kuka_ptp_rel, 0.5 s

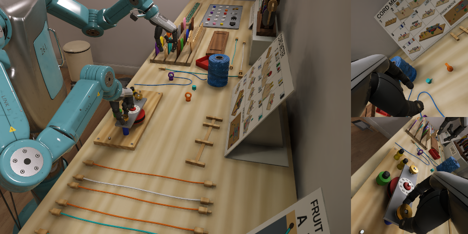R joints 24 47 -43 135 44 -70 7, 344 -125 87, 0 0 -100, 58 82 0, 12, tips 8 27 124, 20 64 126, 6 44 69. L joints 46 30 -30 109 36 -89 22, 536 180 175, 0 0 -100, -95 30 0, 17, tips 15 -25 124, 15 -69 126, 7 -44 74. Torso joints 325. Base. Camera 376 -909 643, 14 79 -59, 98 -18 -1

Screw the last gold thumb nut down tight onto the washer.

R: GRIP(18.6)
R: SET_thumb({thumb_x -1.8, thumb_y -16.8, thumb_z 2.4})
R: SET_index({index_x -4.4, index_y 17.8, index_z 2.9})
L: GRIP(16.4)
